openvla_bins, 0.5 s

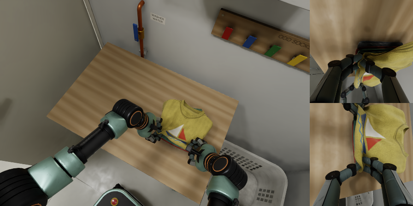R 144 178 716, -21 -3 98, 45 -89 7, 0, tips 0 -7 142, 12 9 144, -12 9 145. L 16 117 742, 41 37 83, 39 -90 20, 0, tips 0 5 142, 12 -6 144, -12 -8 145. Base. Camera 1608, 2 -40 -91

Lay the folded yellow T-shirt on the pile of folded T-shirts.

126 130 127 126 124 128 0 128 107 140 128 145 136 128 145 136 127 130 126 126 128 128 22 128 154 141 128 106 137 128 105 138 128 128 128
